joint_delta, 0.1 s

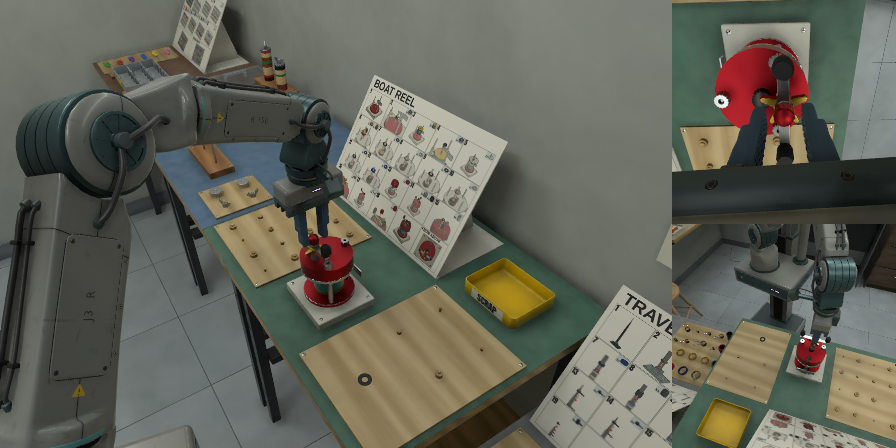R joints -68 38 -29 82 20 65 110, 432 441 163, -1 0 -100, -96 -27 1, 29. Torso joints 480. Camera 266 -257 731, 23 76 -61, 94 -33 -5

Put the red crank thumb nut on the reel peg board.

R500500500499500502501471
